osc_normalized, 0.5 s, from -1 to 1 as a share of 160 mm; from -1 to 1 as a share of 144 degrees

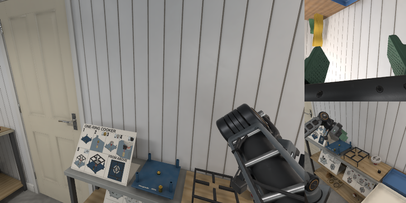R 281 -216 1223, 10 -76 -64, 93 29 -20, 94. Base. Head -10 14. Camera 33 151 1459, 96 -17 -24, -18 -98 0

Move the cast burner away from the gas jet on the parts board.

[0.000, 0.000, 0.000, 0.000, 0.000, 0.000, -1.00, 0.643, -0.047, -0.060, 0.000, 0.000]
